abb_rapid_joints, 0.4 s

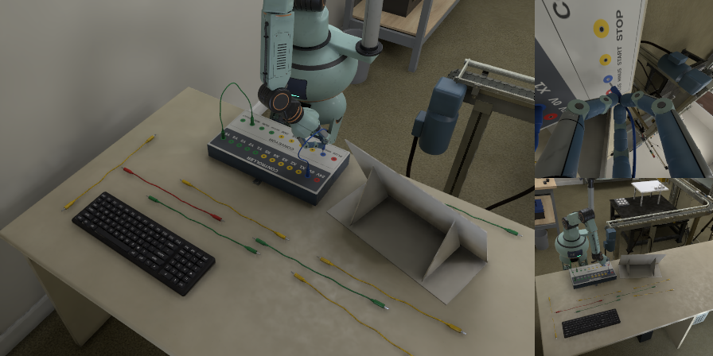R joints -19 44 118 48 46 -170, 270 247 117, -47 42 -77, -66 41 63, 8, tips 0 -18 147, 11 -3 142, -6 -4 140. Torso joints 311. Base. Camera 1336 759 1147, -58 -39 -71, -56 83 0
MoveAbsJ [-19.1,43.9,117.9,47.8,45.9,-170.4], vmax, fine, tool0;
g_MoveTo 7.7;
Set_thumb [0.0,-17.9,147.3];
Set_index [10.8,-2.8,141.9];
Set_middle [-5.5,-3.6,139.7];
Set_torso [311.4];
Set_base [0.0,0.0,0.0];

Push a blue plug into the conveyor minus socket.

MoveAbsJ [-18.7,45.4,117.4,48.8,46.0,-172.1], vmax, fine, tool0;
g_MoveTo 9.5;
Set_thumb [0.0,-15.6,146.5];
Set_index [-8.2,-5.7,130.9];
Set_middle [10.9,-5.7,128.4];
Set_base [0.1,0.1,0.0];
